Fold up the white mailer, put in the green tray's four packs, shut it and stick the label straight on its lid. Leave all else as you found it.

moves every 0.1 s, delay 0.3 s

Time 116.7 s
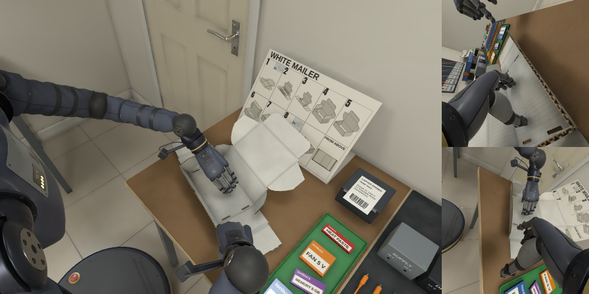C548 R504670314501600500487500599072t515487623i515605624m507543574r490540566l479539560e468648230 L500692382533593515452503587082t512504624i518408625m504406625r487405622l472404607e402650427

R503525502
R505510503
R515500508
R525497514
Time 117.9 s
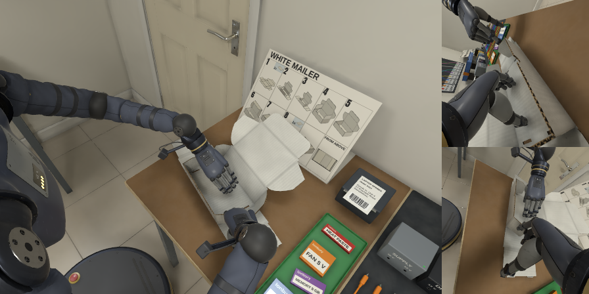C548 R509681331500600500479500598071t515487623i515603625m507543574r490540566l479539560e474655245 L500692382533593515452504587082t512504624i518408625m504406625r487405622l472404607e402650427

R473512511
R475512503
R485508500
R498502501
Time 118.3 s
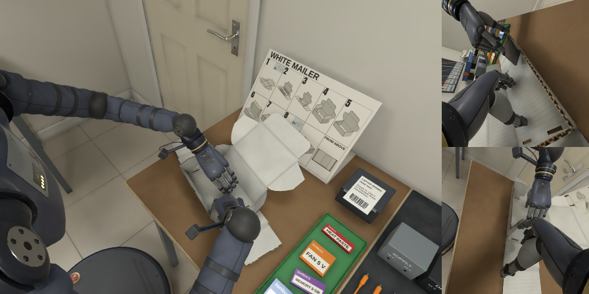C548 R501685340500600500480500598073t515487623i514607623m507543574r490540566l479539560e473660253 L500692382533593515452504587082t512504624i519408625m504406625r487405622l472404607e402650427

R518487501i501500500
R534473501i501499500
R540467500500503500500i501498501
R541470499500507500500
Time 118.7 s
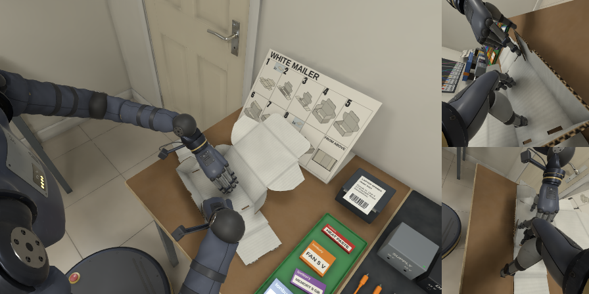C548 R496687340500600500480500598073t515487623i515608622m507543574r490540566l479539560e469662251 L500692382533593515452504587082t512504624i519408625m504406625r487405622l472404607e402650427

R546482499500512501500i500499501
R553494501500516501500
R557500502499518500500
R555503502499517500500
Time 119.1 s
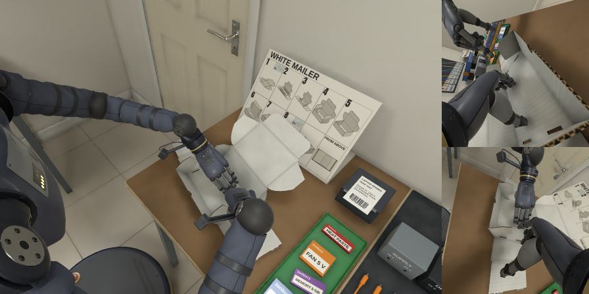C548 R514673339500600500489500599073t515487623i516606623m507543574r490540566l479539560e480655256 L500692382533593515452504587082t512504624i519408625m504406625r487405622l472404607e402650427

R539517502500512500500
R521529502500506499500e494508506
R509525501
R503511502500501500500
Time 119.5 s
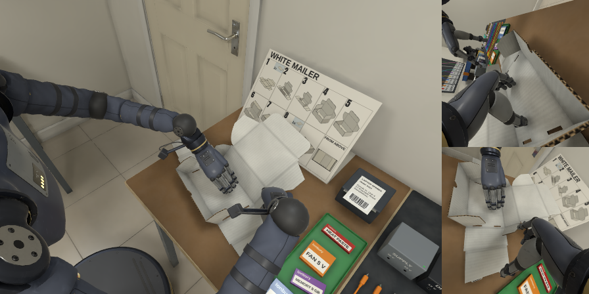C548 R534674339499600500512500599072t515487623i515606624m507543574r490540566l479539560e485653261 L500692382533593515452504587082t512504624i519408625m504406625r487405622l472404607e402650427

R491504504
R480505507
R475505510
R476504513
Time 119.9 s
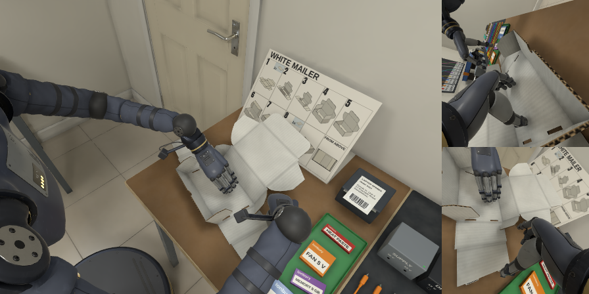C548 R534680340500600500514500599072t515487623i515606624m507543574r490540566l479539560e483655261 L500692382533593515452504587082t512504624i519408625m504406625r487405622l472404607e402650427

R479506518
R484510522
R491512526
R498512528
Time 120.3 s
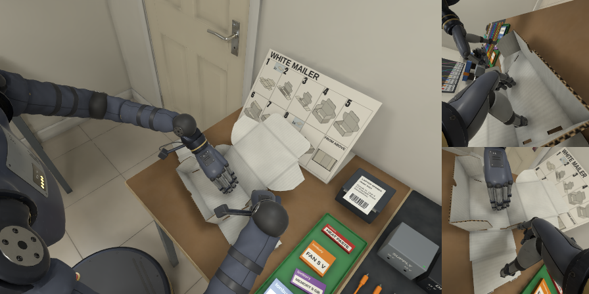C548 R523681345500600500514500599072t515487623i515605624m507543574r490540566l479539560e479659261 L500692382533593515452504587082t512504624i519408625m504406625r487405622l472404607e402650427

R506514527
R511515524
R510511515
hold
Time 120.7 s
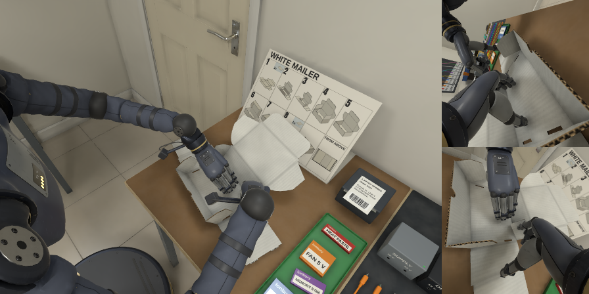C548 R521685355500600500514500599072t515487623i515605624m507543574r490540566l479539560e478661269 L500692382533593515452504587082t512504624i519408625m504406625r487405622l472404607e402650427

R503503502i500502499
hold
hold
Ri500503499
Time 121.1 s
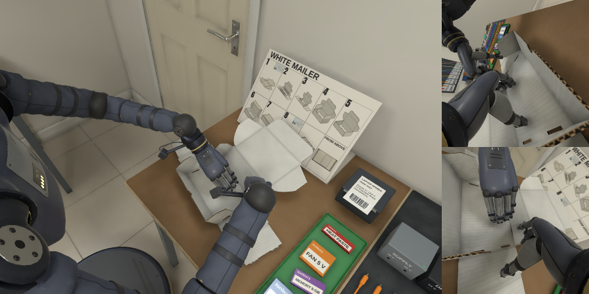C548 R522687359500600500514500599072t515487623i515605624m507543574r490540566l479539560e479661272 L500692382534593515452504587082t512504624i519408625m504406625r487405622l472404607e402650427

R503503500
R503504500i500504498
hold
hold
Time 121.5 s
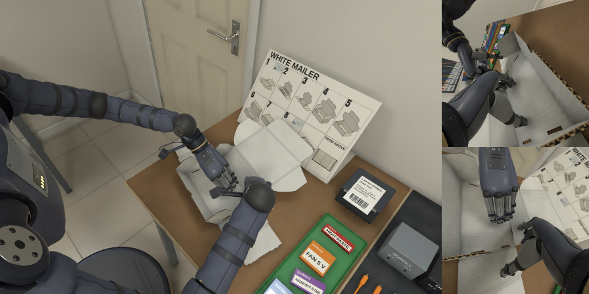C548 R522687359500600500514500599072t515487623i515605624m507543574r490540566l479539560e479661272 L500692382533593515452504587082t512504624i519408625m504406625r487405622l472404607e402650427

hold
Ri499505498
hold
hold
hold
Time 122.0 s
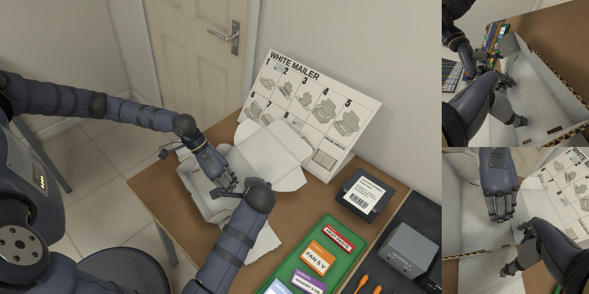C548 R522688358500600500514500599071t515487623i516604624m507543574r490540566l479539560e479661272 L500692382533593515452504587082t512504624i519408625m504406625r487405622l472404607e402650427

hold
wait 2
R502500500
R496489489i500503499
R490476477t500502501i500501500
